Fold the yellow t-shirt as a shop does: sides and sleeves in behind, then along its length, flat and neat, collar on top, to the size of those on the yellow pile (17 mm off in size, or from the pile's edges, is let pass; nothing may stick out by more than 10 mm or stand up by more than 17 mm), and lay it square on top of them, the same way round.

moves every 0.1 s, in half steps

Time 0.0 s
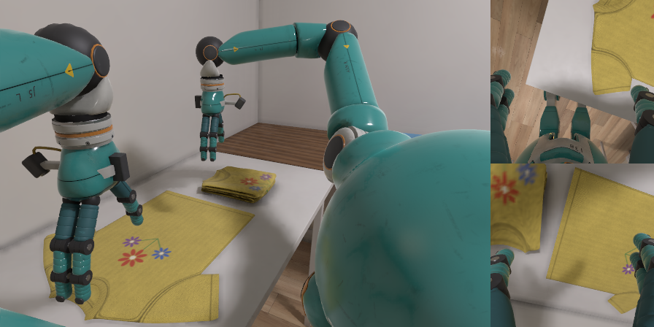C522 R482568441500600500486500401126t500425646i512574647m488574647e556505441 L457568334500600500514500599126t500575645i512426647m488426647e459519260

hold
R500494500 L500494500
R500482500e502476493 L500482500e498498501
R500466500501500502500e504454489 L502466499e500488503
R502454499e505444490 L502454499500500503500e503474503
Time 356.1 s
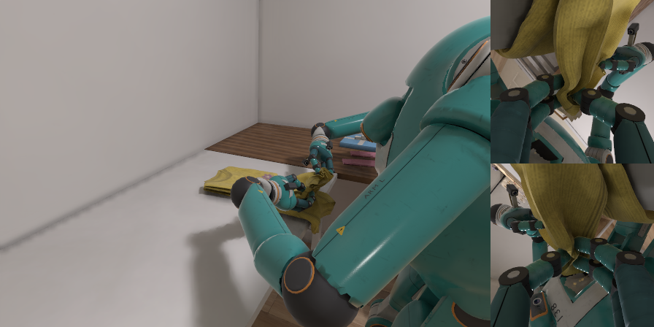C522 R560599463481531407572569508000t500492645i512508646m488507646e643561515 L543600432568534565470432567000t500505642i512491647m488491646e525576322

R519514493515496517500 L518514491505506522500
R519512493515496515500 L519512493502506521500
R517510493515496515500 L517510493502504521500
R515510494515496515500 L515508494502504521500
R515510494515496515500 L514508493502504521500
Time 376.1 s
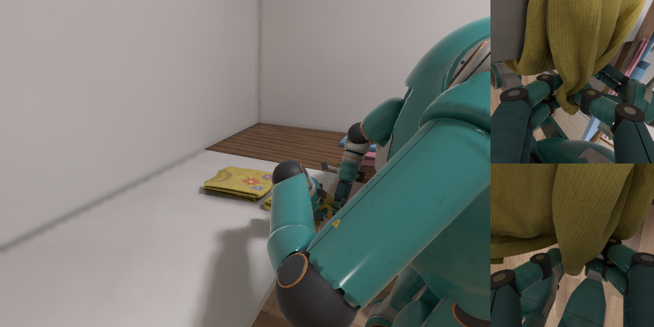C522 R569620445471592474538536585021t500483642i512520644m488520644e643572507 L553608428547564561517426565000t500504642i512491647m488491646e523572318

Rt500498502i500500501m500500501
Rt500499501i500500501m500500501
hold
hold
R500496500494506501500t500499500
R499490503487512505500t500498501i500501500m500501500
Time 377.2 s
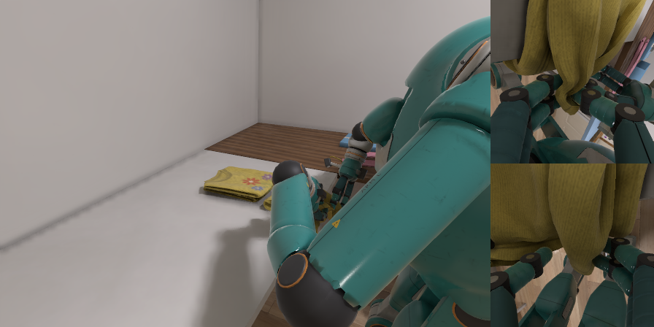C522 R568617445462586467546549574043t500469645i512530646m488530646e652571507 L553608428547564561517426565000t500504642i512491647m488491646e523572318

R496500502500514500500t500497500i500504500m500504500
R495502503504512495500t500496500
R492502502506512495500t500501500i500499500m500499500
R492502502506510495500t500505499i500496500m500496500
R496502502504506495500t500512498i500491499m500491499
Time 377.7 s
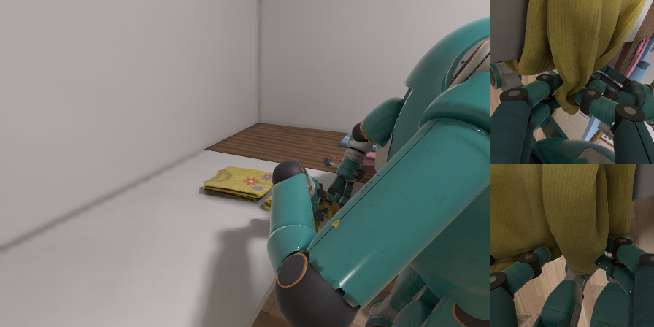C522 R566618446461588474556545569048t500467645i512532646m488532646e650574504 L553608428547564561517426565000t500504642i512491647m488491646e523572318

R499502503505502497500t500519495i500486497m500486497
R501500502504500498500t500523492i500481495m500481495
R501498502t500520493i500483495m500483495
R502496504t500512497i500488498m500488498
R502496504t500509498i500490498m500490498
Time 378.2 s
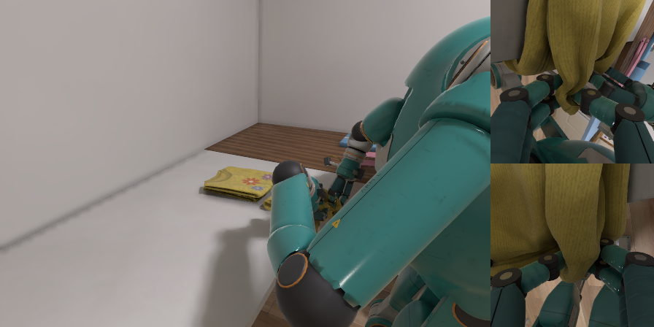C522 R567618447463590476557543570002t500493639i512512642m488511642e649575504 L553608428547564561517426565000t500504642i512491647m488491646e523572318

R502496504t500507499i500491499m500491499
R502496504497498499500t500509497i500490497m500490497
R502494504496496500500t500510496i500490497m500490497
R500494504496496502500t500511495i500489496m500489496
R501494502496496502500t500512495
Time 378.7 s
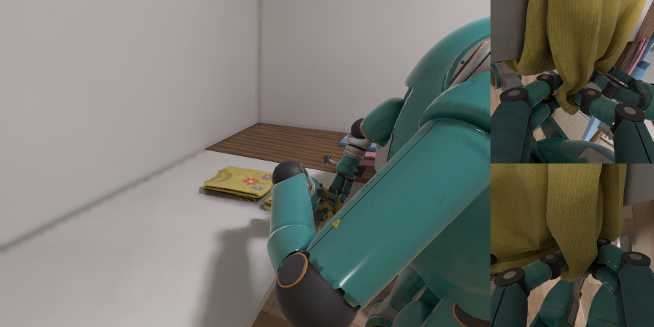C522 R567616448463589473555545570000t500493640i512510644m488509644e650573506 L553608428547564561517426565000t500504642i512491647m488491646e523572318

R501496502i500489496m500489496
R501498502498498501500i500488496
Rt500513494m500488495
Ri500487495m500487495
hold
Rt500514493i500486494
Rm500486494
hold
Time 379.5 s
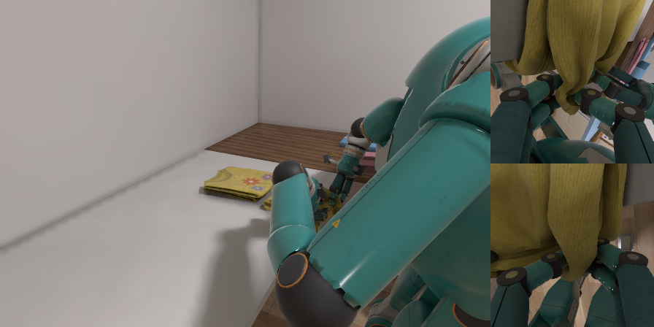C522 R567616448463588472554546570000t500493642i512510645m488509645e650571507 L553608428547564561517426565000t500504642i512491647m488491646e523572318

R500500500499500498500
R503494505489496497500 L500498500501500497500
R503484510480492497500 L499498498501498493500
R501480515475492495500 L497496499500498491500
R500480513474494493500 L496494500500498491500
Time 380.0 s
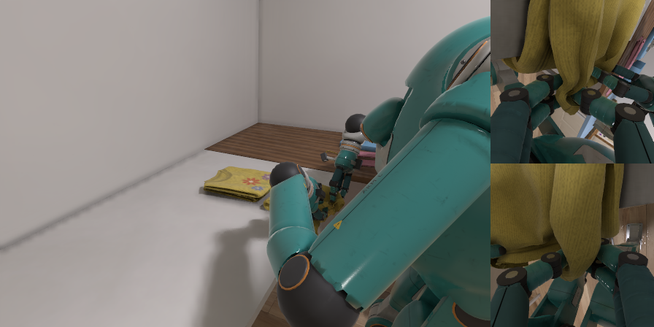C522 R568613450468584457553554566000t500493642i512509645m488509645e652566511 L552607428550561561512425565000t500504642i512491647m488491646e523572318

R498478514472494494500 L494490501501498488500
R498478513471494492500t500515492 L494490501502498487500
R496478513469494493500i500486494 L494488501502498486500
R496478513469496492500 L494488501499498485500
R494478514468498490500 L493486504500498482500
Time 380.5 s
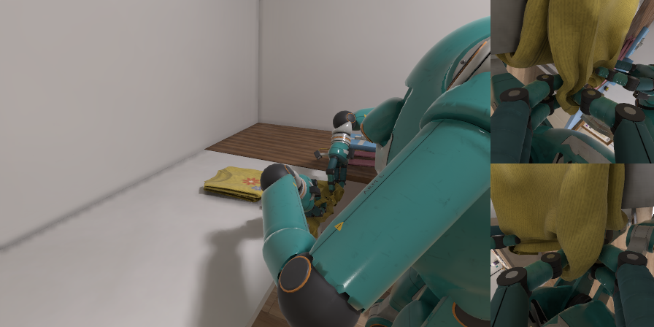C522 R567607452474573437554565553000t500493642i512509645m488509645e653560515 L551604428555555562503424565000t500504642i512491647m488491646e523572317

R490476516465498489500 L489482506501498481500m500516492
R488474515464500487500 L485478506501496479500
R483472515464502487500 L481474507499494476500
R483474515466504486500 L480474508499494476500
R483474515467504484500 L478472509500494473500
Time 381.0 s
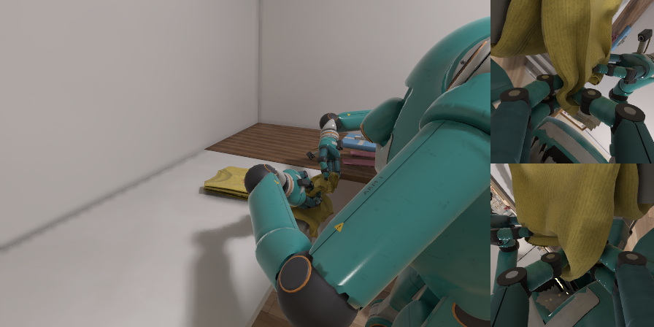C522 R564599456480551416562573530000t500493642i512509645m488508645e649562514 L547598430563543565484426565000t500505642i512491647m488491646e523573319

R482474514468506483500 L480472508498494474500
R481472512471506483500 L482474509498492474500
R481472512474508480500 L480474510497492472500
R480474513475508479500 L479476511497492472500
R478474514476508481500 L477474512497490472500
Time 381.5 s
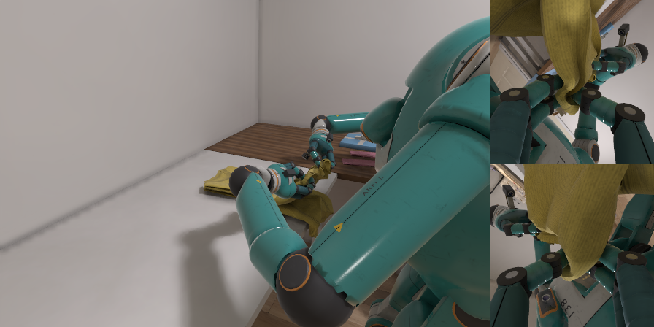C522 R558591460482529406576564505000t500493642i512508645m488508645e644565513 L541589433568527569460436565000t500505642i512491646m488491646e523574321

R479474516476510481500 L477474512495490473500
R479476516478510480500 L477474512495490473500
R478476514481510481500 L478474514495490473500
R478474514481510481500m500487494 L478476514495490473500
R478474514484510481500 L478474514494490476500
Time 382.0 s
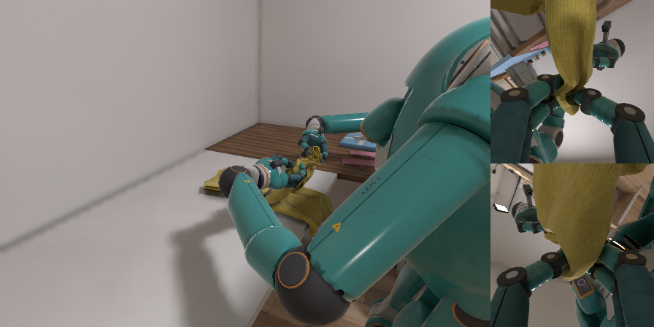C522 R552583464477514404586548486000t500493642i512508645m488508645e640566513 L535582437566514574440452563000t500505642i512491646m488490646e523575324

R476474515484510481500 L477472512495490478500
R475474513485512483500 L477472512495490478500
R473474514486512482500 L475476513493490479500
R473474514486510482500 L473476514493490479500
R473476514487508484500 L472478512494490480500
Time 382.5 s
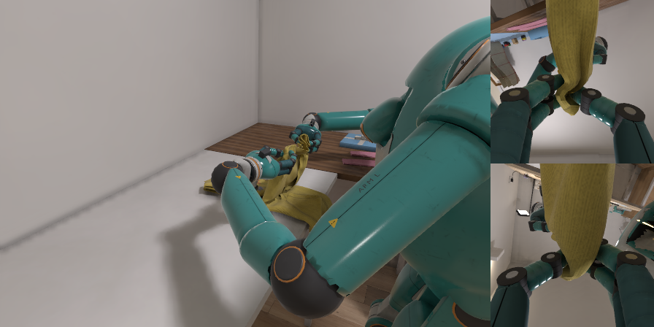C522 R545576468469505405591531472000t500493642i512508645m488508645e637565513 L528575441561506579426469559000t500505642i512492646m488490646e522574325

R473478514490508485500 L474480511495490482500
R475480513490510485500 L475482513493490483500
R477482512491508487500 L476484515493492483500
R475484513491508487500 L476484515494494485500
R473484514492508489500 L475482513495494487500
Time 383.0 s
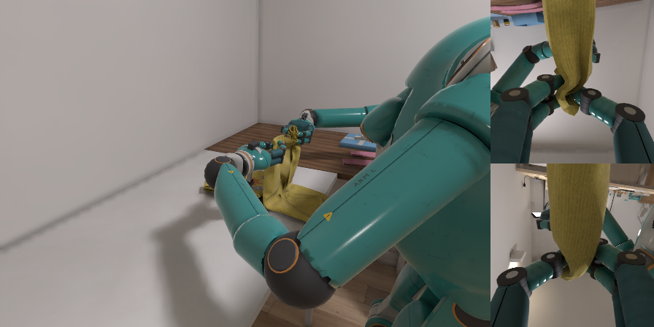C522 R539571471463502407592517464000t500493642i512508645m488508645e634563515 L522570444556502583419482555000t500505642i512492646m488490646e520572327

R476486515494506488500 L475484513494494488500
R478488514494506489500 L477488512494494489500
R478488514494506489500 L477490512494494489500
R480490513495504491500 L480490513497494490500
R487494509497502495500 L486494507497496495500
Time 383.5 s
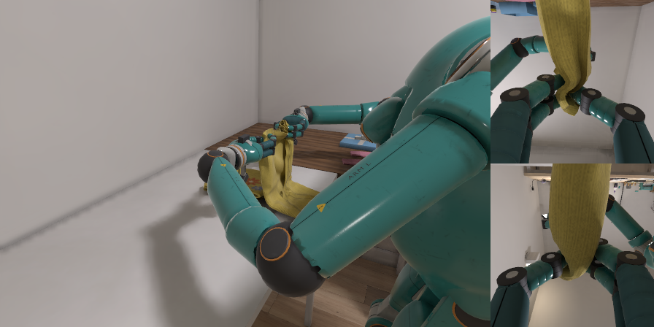C522 R532568475458501409591506459000t500493642i512508645m488508645e630561516 L515566448551500586414494551000t500505642i512492646m488490646e517570330

L495498503
L500500500500500500500
hold
hold
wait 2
R506506499502498504500 L505506497502506504500
